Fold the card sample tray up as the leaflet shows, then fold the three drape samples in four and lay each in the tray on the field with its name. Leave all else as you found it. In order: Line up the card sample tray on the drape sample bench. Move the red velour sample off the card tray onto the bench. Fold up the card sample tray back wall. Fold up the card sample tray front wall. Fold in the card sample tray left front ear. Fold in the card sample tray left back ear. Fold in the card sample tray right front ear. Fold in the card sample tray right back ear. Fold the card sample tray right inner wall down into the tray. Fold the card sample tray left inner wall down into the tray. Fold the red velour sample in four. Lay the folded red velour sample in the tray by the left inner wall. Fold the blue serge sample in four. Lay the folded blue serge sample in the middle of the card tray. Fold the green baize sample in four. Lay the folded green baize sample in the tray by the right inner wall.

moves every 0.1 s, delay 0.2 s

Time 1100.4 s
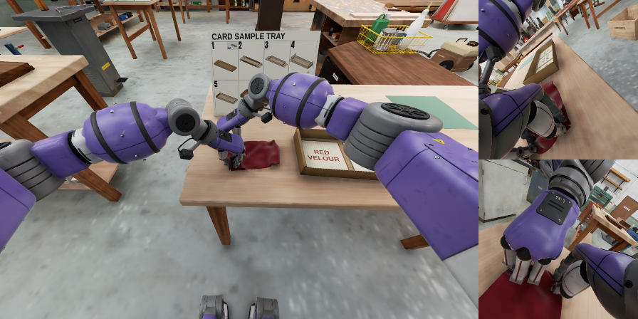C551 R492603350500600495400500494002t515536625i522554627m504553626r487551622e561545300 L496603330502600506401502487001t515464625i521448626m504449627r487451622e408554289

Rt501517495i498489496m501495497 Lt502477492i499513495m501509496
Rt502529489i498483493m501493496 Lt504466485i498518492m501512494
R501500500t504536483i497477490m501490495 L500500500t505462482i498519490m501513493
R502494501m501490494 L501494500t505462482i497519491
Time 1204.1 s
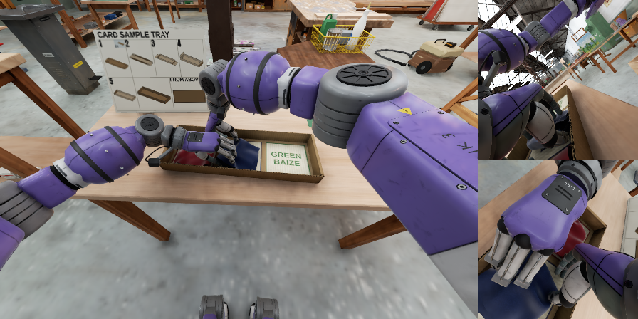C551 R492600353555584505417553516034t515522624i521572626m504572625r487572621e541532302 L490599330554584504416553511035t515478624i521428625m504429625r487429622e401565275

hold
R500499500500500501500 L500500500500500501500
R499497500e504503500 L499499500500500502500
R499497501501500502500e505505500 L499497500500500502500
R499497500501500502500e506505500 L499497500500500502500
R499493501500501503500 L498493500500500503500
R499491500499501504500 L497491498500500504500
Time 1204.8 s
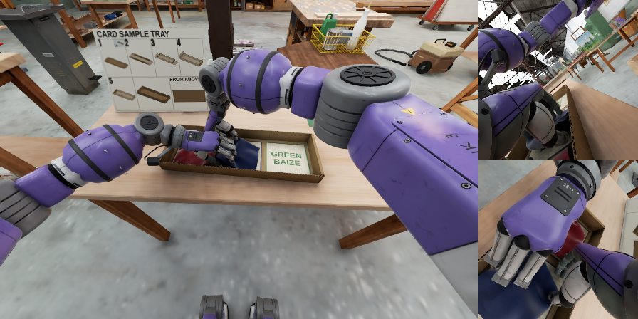C551 R492599353553585506416552516034t515522624i521572626m504572625r487572621e542533302 L489598330552585504415551511035t515478624i521428625m504429625r487429622e400564275

R499487502500501505500 L497487498500500505500
R498486502500500505500 L497486499500500505500
R498486502499500505500 L498486499500500505500
R498486502499501505500 L497486500500500505500
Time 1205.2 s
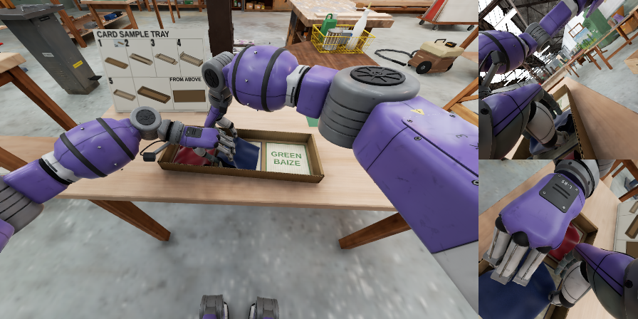C551 R491594354548588505413546517034t515522624i521572626m504572625r487572621e546532303 L488594329546588504412546511035t515478624i521428625m504429625r487429622e399560276

R500482502499501508500 L500483499499501507500
R503477502499501512500 L503478498499502511500e502478514
R506473503498502514500 L506473497499501514500
R507472503498502515500 L507472497499501515500
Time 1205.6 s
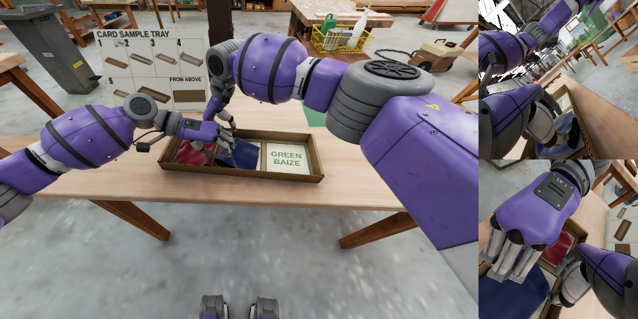C551 R491588354539592504409538517034t515522624i521572626m504572625r487572621e551531303 L487588329538592503408538511035t515478624i521428625m504429625r487429622e398554280

R505480502498501512500 L505480497499501511500
R503490501 L502490499500500505500
hold
L499500500500500500500
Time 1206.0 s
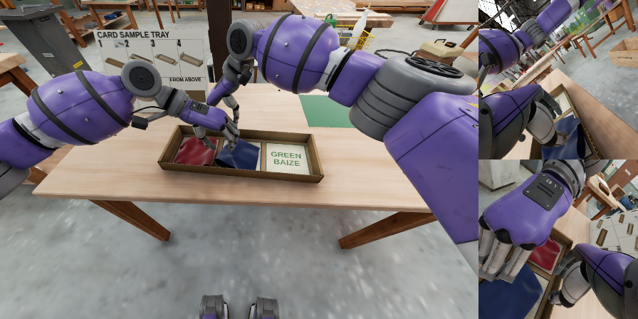C551 R492579355521598501404521519034t515522624i521572626m504572625r487572621e558530302 L489579328521598502403521512035t515478624i521428625m504429625r487429622e400547285

hold
Lm500499500r500499500
R510501499500500502500 L502501502500501501500t500506500i500494500m500494500r500493500
R525502497500500504500 L505502504501502503500t500508500i500492500m500492500r500492500
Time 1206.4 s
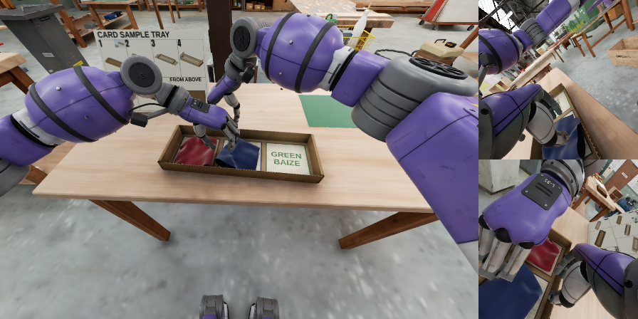C551 R492578355521598501404521518034t515522624i521572626m504572625r487572621e558530302 L489579328521598502403521512035t515478624i521428625m504429625r487429622e400547285

R537502496499501506500e541506491 L508503505501502505500i500494500
R540501495498501507500e541506489 L509503505501502505500
R538501494498500507500e538507487 L508504505500502505500
R538501494498500507500e537508485 L507504506501502505500
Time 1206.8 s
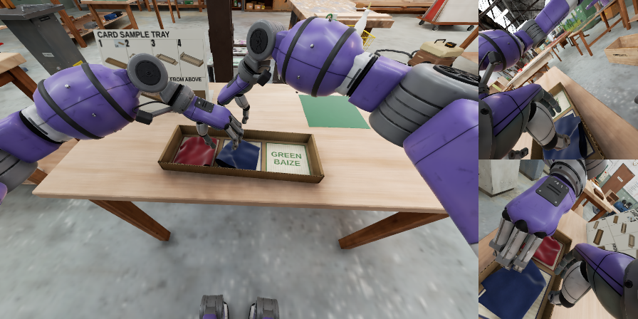C551 R501579354517599501403516519034t515522624i521572626m504572625r487572621e568532300 L490579329517598503402517514048t515485624i521421625m504421625r487421622e403546288

R541506492499500506500e537510482 L509508507501503505500
R541514488499500504500e535513480 L512513510500504504500
R541520486499500504500e533513477 L513516513500504505500
R542525486498500503500e531514476 L513518513500504505500
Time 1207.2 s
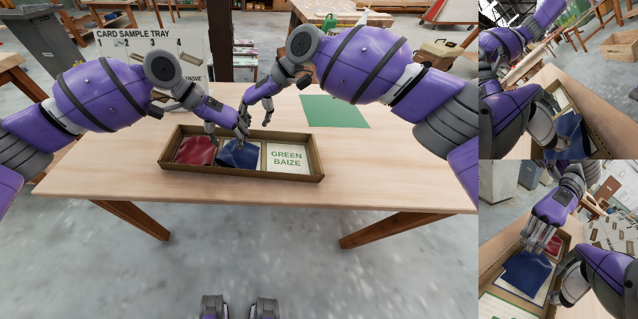C551 R517580351507600499402507519034t515522624i521572626m504572625r487572621e584535293 L493581331511599503402510518050t515486624i521421625m504421625r487421622e408546292

R541523487498500503500e528512476 L513516513501504505500
R540523487498500503500e525512477 L513519512501504505500
R530520490499500503500 L511517509501503504500
R516520494 L506518504500501502500
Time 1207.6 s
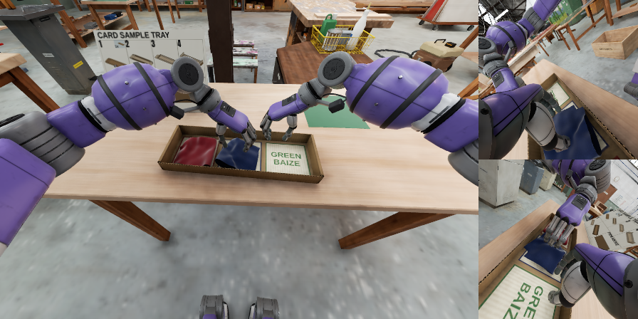C551 R534589345502600497402502519034t515522624i521572626m504572625r487572621e597541284 L499589337504600502403503524050t515486624i521421625m504421625r487421622e418547297

R505519498 L502518501
R501517499 L500518500499500500500
R501517499 L501517500
R502517499 L502517500
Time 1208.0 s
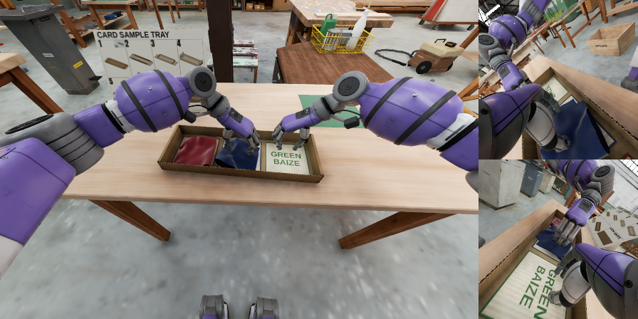C551 R542598342499600497402500519034t515522624i521572626m504572625r487572621e602546278 L502597339500600503403500526050t515486624i521421625m504421625r487421622e424550299

R501514499 L501514500
R500507500 L500507499
hold
L500504500499500501500i500499500
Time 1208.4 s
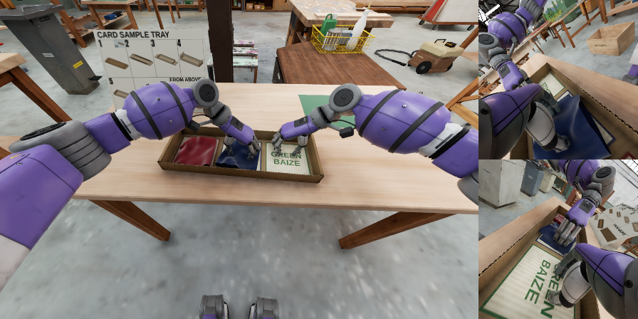C551 R542603342499600497402500519034t515522624i521571626m504572625r487572621e601548278 L502603339501600502403500526050t515486624i521421625m504421625r487421622e425553299

Lt501499500m500499501
Rm500500501
hold
Rt500501501 L500504500500498500500
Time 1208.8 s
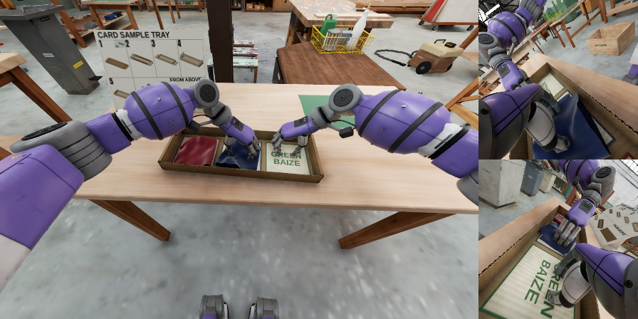C551 R542603342499600497402500519034t515522624i521571626m504571625r487572621e601548278 L502603339500600502403500526050t515486624i521421625m504421625r487421622e426553299

Ri500501500 L500503501500494500500t501498500e495498499
L500503502500491500500i500498500
L500503502499490501500
L500503502499490501500t502499500
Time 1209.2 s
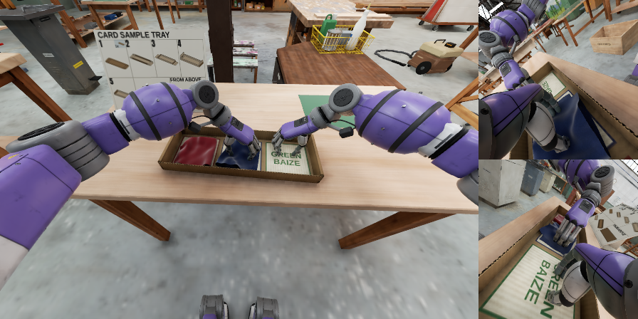C551 R542603342499600497402500519034t515522625i521572626m504571625r487572621e601548278 L502603339500600502402500519050t514486624i521421625m504421625r487421622e424552299

L500503503500490500500i500499501m500499501
L500503503500489500500
L500503502500489500500
Rt500501499m501500500 L500503502500492501500m500499500
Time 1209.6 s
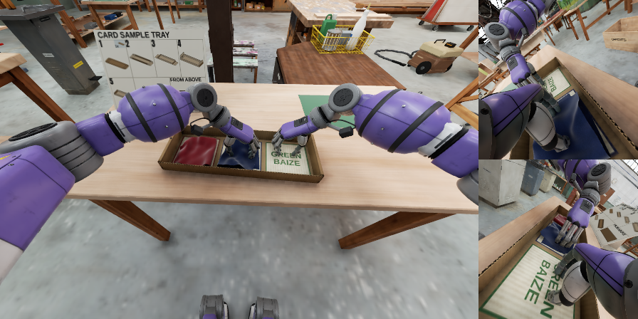C551 R542603342500600497402500519034t515522625i521572626m504571625r487572621e601548278 L502602340500600502400500505050t515485624i521420626m504420626r487421622e422552298

hold
Lt501500501
Ri500499500
Rt500501500 Li499500499
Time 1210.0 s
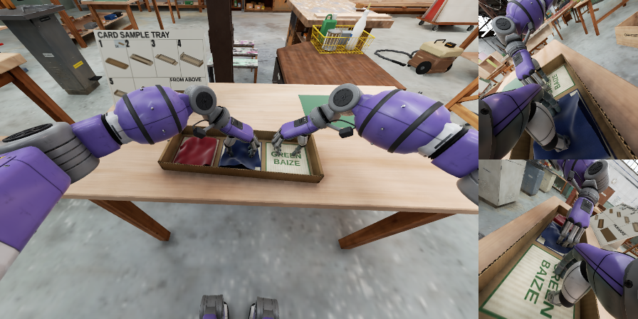C551 R542603342499600497402500519034t515522624i521572625m505571625r487572621e601548278 L503602340500600502400500499050t516485625i521420626m505420625r487421622e421552297

R501501499 L499500501m499500500
R501495499m500501501 L499495501t500501500
R501488500 L499490501
R500483501m499500500 L500486500500500499500
R500480500501504501500 L497483500500497498500
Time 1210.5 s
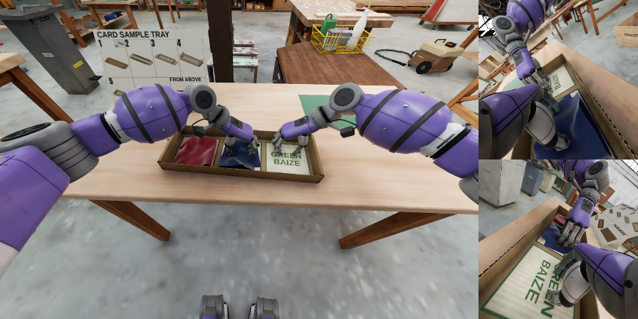C551 R542602342499600497402500519034t515523624i521571625m505572626r487572621e601548277 L502601340499600502400499498050t516485625i520420625m504420625r487421622e420551297

R500478498502509502500e512488491 L492479502500492497500t499500499i501500500
R501475497502513503500t500499500 L488475503500488496500
R502474496503515503500 L487474503499487496500
R501475496503515504500 L487476502499487496500e481488493
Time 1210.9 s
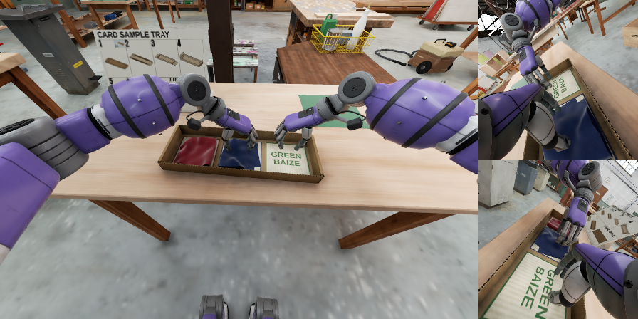C551 R542594341498600499404498527033t515523624i521571625m504572625r487572621e604545276 L500594341502600502400502491050t515485624i521420625m504420625r487421622e418549296

R500475497503514504500 L487476502500487496500
R499479499503515503500 L487480504500486496500
R498486503502515503500 L489486507501485496500
R498492507502515503500 L490491509501484497500
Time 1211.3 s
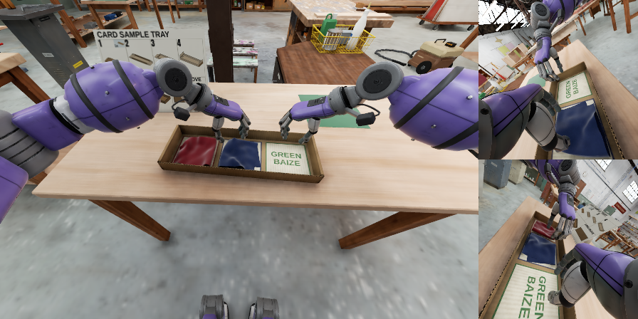C551 R542583340493600504412492546034t515522624i521571625m504572625r487572621e610540270 L495583342508600503404508473050t515486624i521420625m504420625r487421622e409544293

R498493509502514503500 L490493509502484497500
R497493508502514503500e503494498 L489492509502484497500
R497493507503515503500 L489492509502484497500
R498493507503515503500 L489492509502484497500
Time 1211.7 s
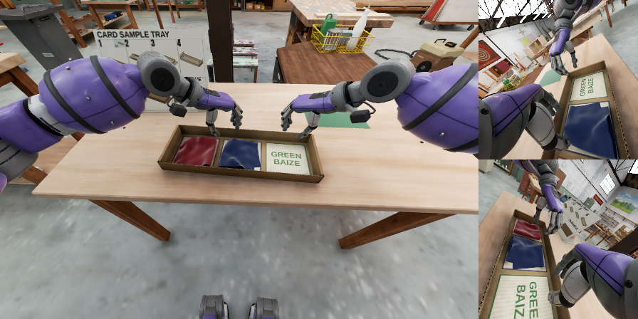C551 R542579343490599509424487564034t515522624i521571625m504572625r487572621e612538268 L491579346511599507413513452050t515486624i521420625m504420625r487421622e404543290

R498492507502515503500 L490492509502485497500
R497492508502515503500 L489493509502484497500e493496494
R497492508503514503500 L489493510502484497500
R497493507503514503500 L490493510502484497500
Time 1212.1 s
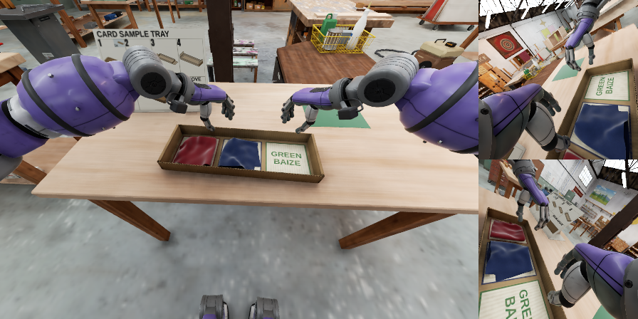C551 R540575347488598515442481580034t515522624i521571625m504572625r487572621e613536267 L486575350514598513429519432050t515486624i521420625m504420625r487421622e400541287

R497494507502515502500 L490494509502484497500
R497493507502515502500 L490493509502484497500
R497493507502514503500 L489493509502485497500
R498494506502511503500 L492495507501488498500
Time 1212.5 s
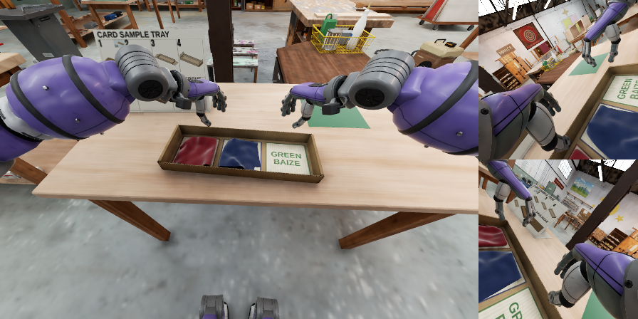C551 R539572350489597521461476589034t515522624i521571625m504572625r487572621e611537269 L482572354515597519448524418050t515486624i521420625m504420625r487421622e399542285

L497497503
hold
hold
hold
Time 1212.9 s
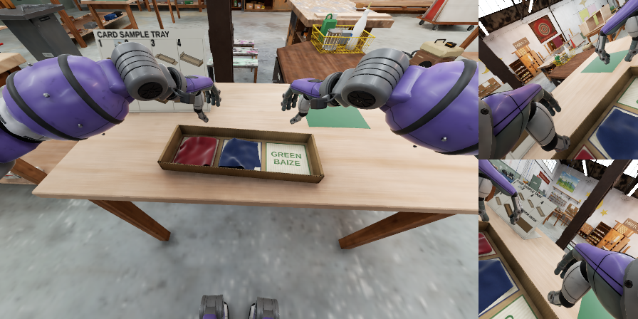C551 R539571352488596524470474592034t515522624i521571625m504572625r487572621e610538270 L480571356514597521457525413050t515486624i521420625m504420625r487421622e399542285

hold
hold
R500501499 L501501500
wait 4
B500498500
B500495500
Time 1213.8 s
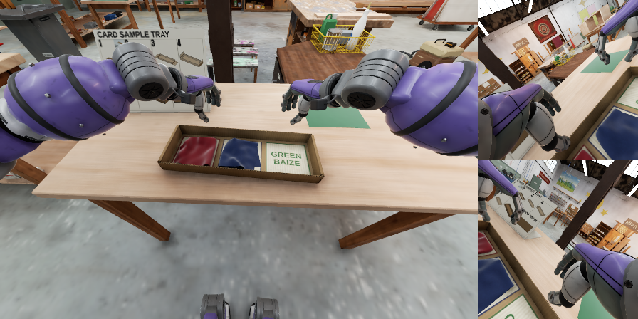C551 R539571352488596524470474592034t515522624i521571625m504572625r487572621e610538270 L480571356514597521457525413050t515486624i521420625m504420625r487421622e399542285

B500491500
B500488499
B500485499
B500482499
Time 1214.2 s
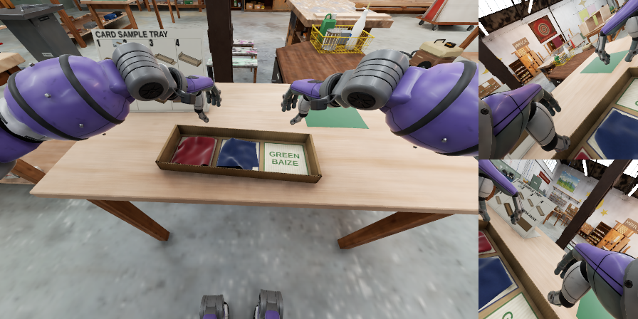C551 R539571352489596524470474592034t515522624i521571625m504572625r487572621e610538270 L480571356514597521457525413050t515486624i521420625m504420625r487421622e399542285

B500478499
B500475499
B500473499
B500471499
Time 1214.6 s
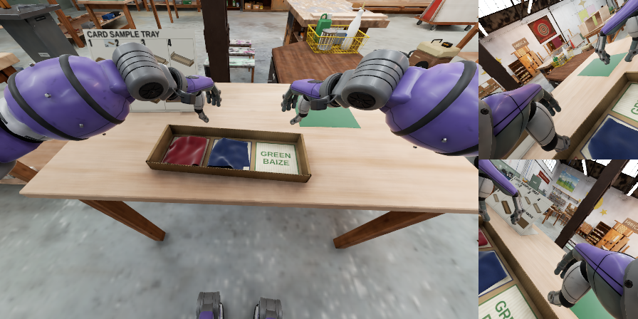C551 R539571352489596524470474592034t515522624i521571625m504572625r487572621e610538270 L480571356514597521457525413050t515486624i521420625m504420625r487421622e399542285

B500469499
B500467499
B500465499
B500462498
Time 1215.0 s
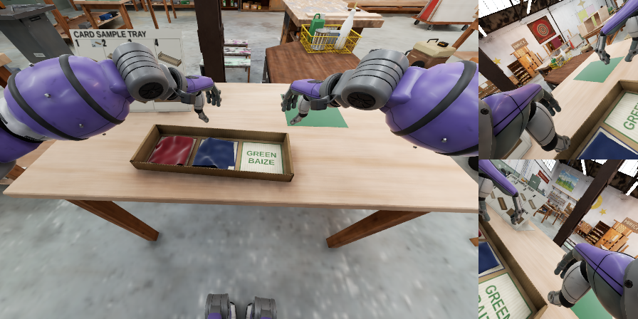C551 R539571352489596524470474592034t515522624i521571625m504572625r487572621e609538270 L480571356514597521457525413050t515486624i521420625m504420625r487421622e398542286

B500461498
B500460498
B500460499
B500459499
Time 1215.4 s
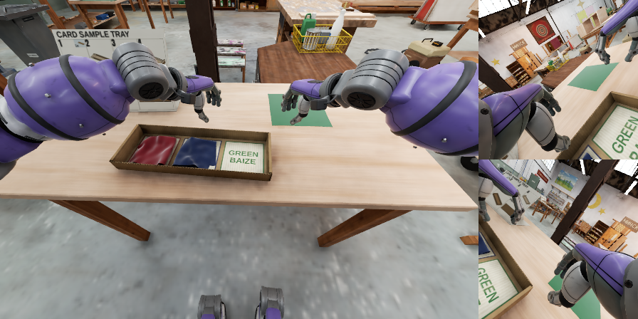C551 R539571352488596524470474592034t515522624i521571625m504572625r487572621e610538270 L480571356514597521457525413050t515486624i521420625m504420625r487421622e399542285

B500458499
B500459498
B500459498
B500460498
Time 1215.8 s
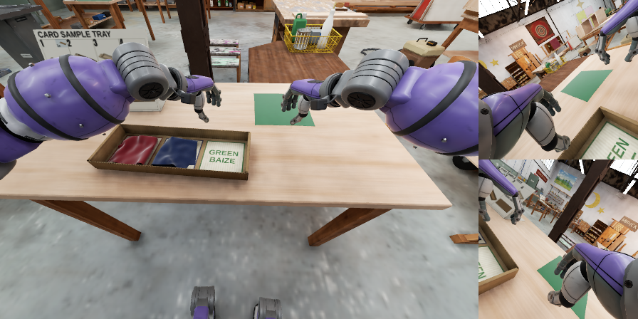C551 R539571352488596524470474592034t515522624i521571625m504572625r487572621e610538270 L480571356514597521457525413050t515486624i521420625m504420625r487421622e399542285

B500460498
B500462498
B500464499
B500465499
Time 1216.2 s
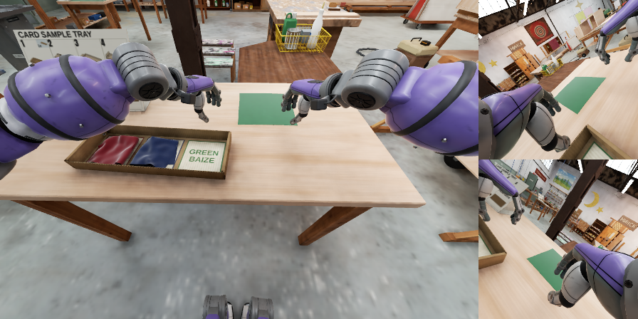C551 R539571352488596524470474592034t515522624i521571625m504572625r487572621e610538270 L480571356514597521457525413050t515486624i521420625m504420625r487421622e399542285

B500467499
B500469499
B500471499
B500474499
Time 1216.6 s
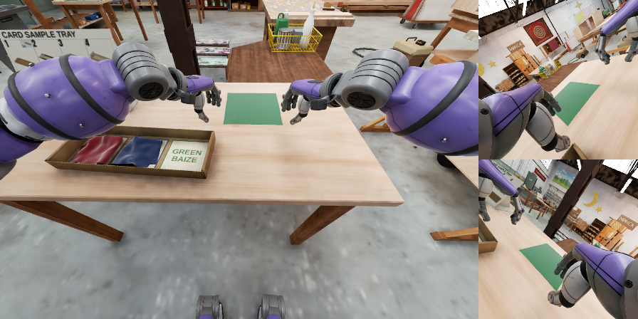C551 R539571352488596524470474592034t515522624i521571625m504572625r487572621e610538270 L480571356514597521457525413050t515486624i521420625m504420625r487421622e399542285

B500477499
B500479499
B500482499
B500485499
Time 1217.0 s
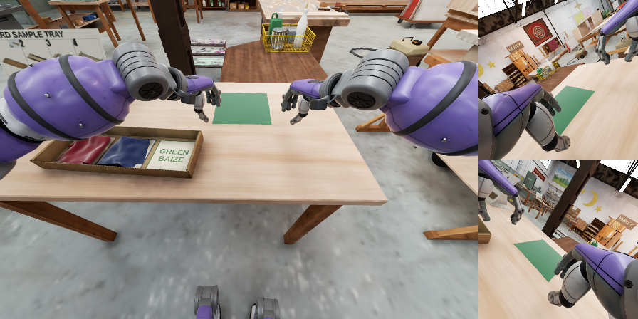C551 R539571352488596524470474592034t515522624i521571625m504572625r487572621e609538270 L480571356514597521457525413050t515486624i521420625m504420625r487421622e398542285

B500489500
B500493500
B500496500
hold
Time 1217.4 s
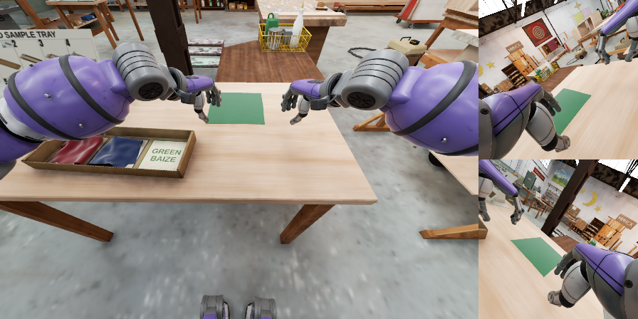C551 R539571352488596524470474592034t515522624i521571625m504572625r487572621e610538270 L480571356514597521457525413050t515486624i521420625m504420625r487421622e399542285

hold
hold
R493508515501501500500t500498500i500503500m500502500r500502500 L499508513501498500500t500499500i500501500m500501500r500501500
R487516529501503500500t500493500i500507500m500507500r500507500 L498515526502496499500t500496500i500502500
R483521536501503501500i500507500 L497521534502495499500t500499500i500501500
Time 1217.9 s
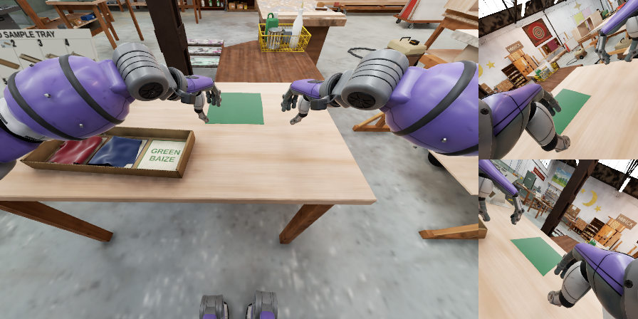C551 R539571352488596524470474592034t515522624i521571625m504572625r487572621e610538270 L480571356514597521457525413050t515486624i521420625m504420625r487421622e399542285

R484519536502503501500 L497521535502495499500
R485517535503504500500 L498521533502496500500
R485517535503504500500 L499519532502496500500
R484519535503504500500e470509520 L499519532503495499500
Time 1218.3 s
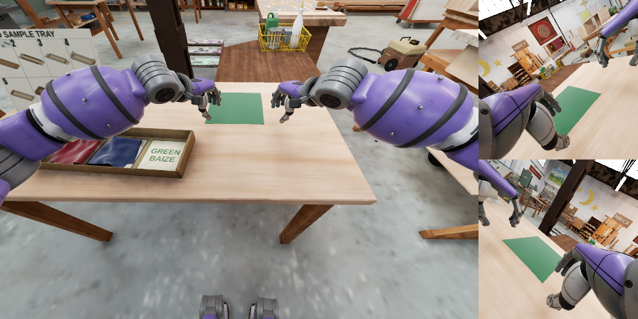C551 R533578365489596525474472592047t515516624i521578625m504578625r487579621e601543279 L479578369514596524463528411048t515484624i521422625m504421625r487421622e404547289

R484520535503503500500 L498519532503495499500
R483520535503503501500 L497520533503495499500
R483521535502504501500 L497520533503495500500e522505511
R483521536502504501500 L497519533503495500500
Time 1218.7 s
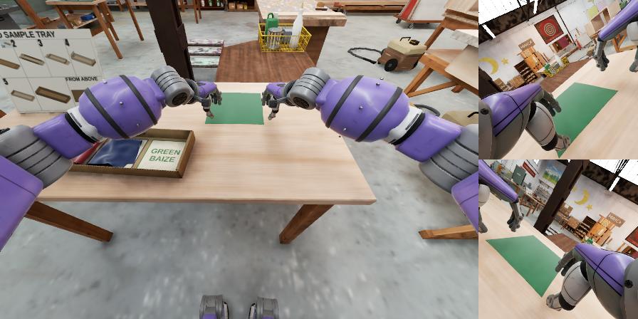C551 R527586380490595529479469593048t515515624i521578625m504578625r487579621e589547288 L479587382513595528469530410048t515484624i521422625m504421625r487421622e412551293

R484520535503504500500 L498517531502495499500
R490516523 L499514521
R496512509 L500512509
R500510502 L500511502
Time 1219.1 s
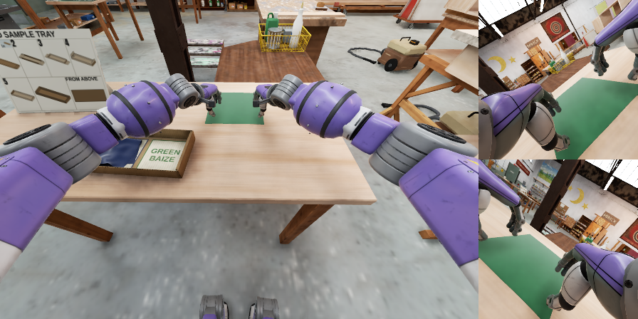C551 R520594394491594532484467593048t515515624i521578625m504579625r487579621e572551295 L478594396512594531475533409048t515484624i521422625m504421625r487421622e422553297

R500511501 L499511501
R500512502 L499511502
R500511502 L500511503
R501506501
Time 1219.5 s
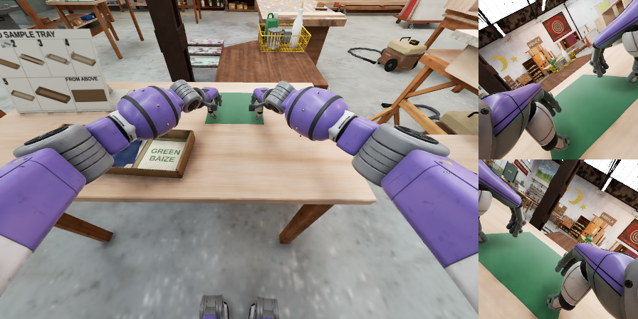C551 R519600397491594533484466593048t515515624i521578625m504579625r487579621e567554295 L477600398512594531476534409048t515484624i521422625m504421625r487421622e426555298

R500505500 L500504500
Lt501502501
hold
R501504500t500498501 Lt501503501
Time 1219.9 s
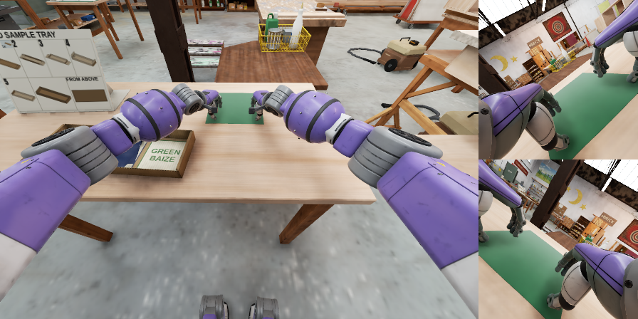C551 R519601397491594533484466593047t515517624i521578625m504579625r487579621e567554296 L478601399512594532476534409047t514483624i521422625m504421625r487421622e427555298

R502504496 L501504496t501504501
R504504491499500500500t500497501 L504505490499500501500
R507504484498500500500t500495501e519500494 L506505483498499501500
R510504478497500499500t500493501 L509504477498499501500t502507500
R511504474496500499500t500492501 L509504473497500501500t502509500
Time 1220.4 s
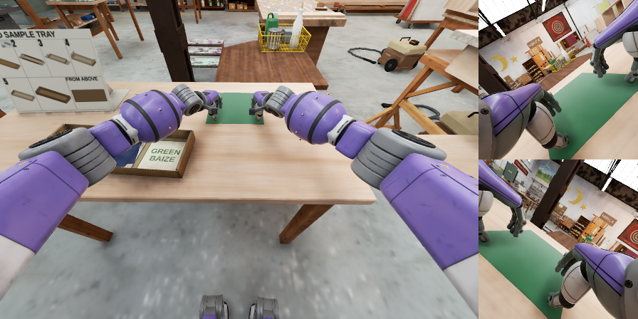C551 R520601396491594533484466593044t515520624i521578625m504579625r487579621e569555295 L478601397512594531476533409044t514480624i521422625m504421625r487421622e426556297

R510505474496500499500t499492500 L509505473497500501500t502509500
R510505473496500499500t499491500 L509506473496500501500t501509501
R511505473t499491500 L510507474496500501500e491503495
R511505473497500500500t499491500 L510507474496500501500t501509501
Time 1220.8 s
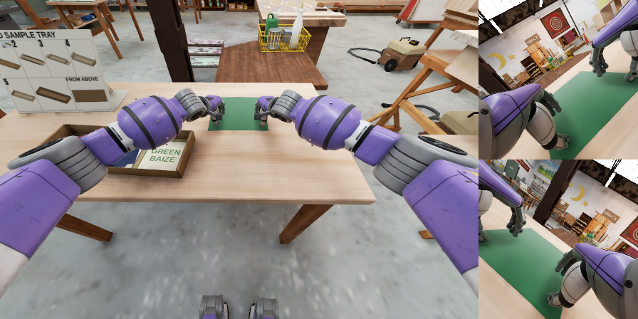C551 R524602385492596528484471594045t516518625i521578625m504579625r487579621e581555290 L482602386510595528476530408046t515482624i521422625m504421625r487421622e420559294

R511506474496500500500t499491500 L509507474496500501500
R510505474496500499500e519497488 L510507474t501511500
R510506474496500499500 L510507474497500500500
R509506474496500499500t499492500 L509506474496500501500t502511500
